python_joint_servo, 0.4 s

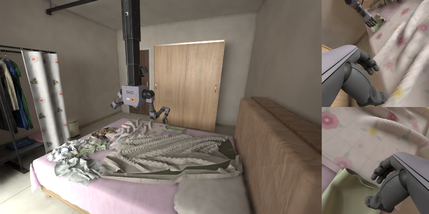R joints 13 -2 89 11 -104 -95, 444 -260 573, 6 -41 -91, -12 90 -41, 38, tips 15 21 124, 23 73 125, 5 74 125, -13 74 122, -34 74 109. L joints -5 46 117 77 -77 -61, 408 333 690, 15 0 -99, -21 98 -4, 50, tips 15 -14 125, 23 -79 126, 5 -79 125, -14 -79 122, -35 -79 110. Torso joints 273. Base. Camera -1379 -1197 1380, 84 48 -25, 50 -87 1
right.servo_j([0.235, -0.029, 1.562, 0.197, -1.818, -1.654])
right.gripper.move(0.038)
right.move_thumb(0.015, 0.021, 0.124)
right.move_index(0.023, 0.073, 0.125)
right.move_middle(0.005, 0.074, 0.125)
right.move_ring(-0.013, 0.074, 0.122)
right.move_little(-0.034, 0.074, 0.109)
left.servo_j([-0.080, 0.807, 2.044, 1.344, -1.335, -1.058])
left.gripper.move(0.050)
left.move_thumb(0.015, -0.014, 0.125)
left.move_index(0.023, -0.079, 0.126)
left.move_middle(0.005, -0.079, 0.125)
left.move_ring(-0.014, -0.079, 0.122)
left.move_little(-0.035, -0.079, 0.110)
torso.move(0.273)
base.move(0.000, 0.000, 0.000)

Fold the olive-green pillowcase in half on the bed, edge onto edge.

right.servo_j([0.153, 0.144, 1.809, 0.600, -1.804, -1.438])
right.gripper.move(0.044)
right.move_thumb(0.015, 0.018, 0.124)
right.move_index(0.023, 0.075, 0.125)
right.move_middle(0.005, 0.076, 0.125)
right.move_ring(-0.013, 0.076, 0.122)
right.move_little(-0.034, 0.076, 0.109)
left.servo_j([-0.079, 0.805, 2.044, 1.342, -1.336, -1.058])
left.move_middle(0.005, -0.079, 0.126)
left.move_little(-0.034, -0.079, 0.110)
